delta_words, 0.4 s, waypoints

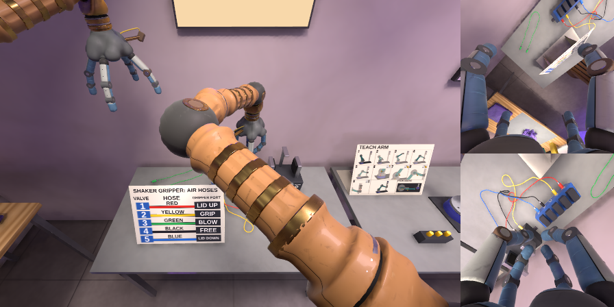R 85 615 657, 0 100 0, 1 0 100, 28, tips 0 -24 179, 24 0 178, 0 24 179, -24 0 179. L -362 305 631, -1 100 0, 100 1 4, 195, tips 0 110 179, 110 0 179, 0 -110 179, -110 0 179. Base. Camera 963, 0 70 72, 100 0 0

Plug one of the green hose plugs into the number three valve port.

R left 4 tipaway 0t500500501i500500500m500500500r500500500 L left 5 down 2 away 1 tipaway 0 B520579548
